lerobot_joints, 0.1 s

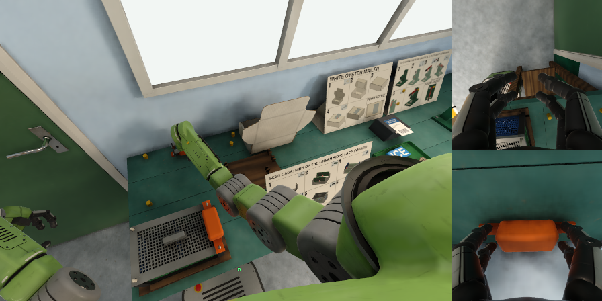R joints -18 34 1 63 146 87 85, 694 -35 829, 44 -1 -90, 2 100 0, 113, tips 19 -65 147, 18 64 147, -18 65 147, -18 -65 147. L joints 38 -17 86 46 114 155 -115, 406 454 966, 0 0 -100, 98 -19 0, 34, tips 19 25 147, 18 -25 147, -18 -25 147, -18 25 147. Torso joints 721. Base. Head -20 53. Camera 103 -24 1559, 56 -21 -80, -34 -94 0
{"right_j1.pos": -18.2, "right_j2.pos": 34.4, "right_j3.pos": 0.6, "right_j4.pos": 62.6, "right_j5.pos": 145.8, "right_j6.pos": 86.8, "right_j7.pos": 84.9, "right_grip.pos": 90, "right_thumb_x.pos": 18.6, "right_thumb_y.pos": -65.0, "right_thumb_z.pos": 146.9, "right_index_x.pos": 18.4, "right_index_y.pos": 64.1, "right_index_z.pos": 147.1, "right_middle_x.pos": -18.4, "right_middle_y.pos": 64.6, "right_middle_z.pos": 146.6, "right_ring_x.pos": -18.4, "right_ring_y.pos": -64.8, "right_ring_z.pos": 146.7, "left_j1.pos": 38.3, "left_j2.pos": -16.7, "left_j3.pos": 85.9, "left_j4.pos": 46.3, "left_j5.pos": 113.9, "left_j6.pos": 154.9, "left_j7.pos": -115.1, "left_grip.pos": 27, "left_thumb_x.pos": 18.5, "left_thumb_y.pos": 25.2, "left_thumb_z.pos": 146.7, "left_index_x.pos": 18.4, "left_index_y.pos": -24.8, "left_index_z.pos": 146.9, "left_middle_x.pos": -18.4, "left_middle_y.pos": -24.9, "left_middle_z.pos": 146.9, "left_ring_x.pos": -18.4, "left_ring_y.pos": 25.0, "left_ring_z.pos": 146.5, "t1.pos": 721.2, "forward.pos": 0.0, "left.pos": 0.0, "turn_left.pos": 0.0, "pan.pos": -20.0, "tilt.pos": 53.4}

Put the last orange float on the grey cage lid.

{"right_j1.pos": -18.2, "right_j2.pos": 34.4, "right_j3.pos": 0.6, "right_j4.pos": 62.6, "right_j5.pos": 145.8, "right_j6.pos": 86.8, "right_j7.pos": 84.8, "right_grip.pos": 83, "right_thumb_x.pos": 18.6, "right_thumb_y.pos": -60.0, "right_thumb_z.pos": 146.9, "right_index_x.pos": 18.4, "right_index_y.pos": 60.0, "right_index_z.pos": 147.1, "right_middle_x.pos": -18.4, "right_middle_y.pos": 59.6, "right_middle_z.pos": 146.6, "right_ring_x.pos": -18.4, "right_ring_y.pos": -59.8, "right_ring_z.pos": 146.7, "left_j1.pos": 38.3, "left_j2.pos": -16.7, "left_j3.pos": 85.9, "left_j4.pos": 46.3, "left_j5.pos": 113.9, "left_j6.pos": 154.9, "left_j7.pos": -115.1, "left_grip.pos": 27, "left_thumb_x.pos": 18.5, "left_thumb_y.pos": 25.8, "left_thumb_z.pos": 146.7, "left_index_x.pos": 18.4, "left_index_y.pos": -25.2, "left_index_z.pos": 146.5, "left_middle_x.pos": -18.4, "left_middle_y.pos": -25.5, "left_middle_z.pos": 146.1, "left_ring_x.pos": -18.4, "left_ring_y.pos": 25.8, "left_ring_z.pos": 146.7, "t1.pos": 721.2, "forward.pos": 0.0, "left.pos": -0.2, "turn_left.pos": 0.0, "pan.pos": -20.0, "tilt.pos": 53.4}
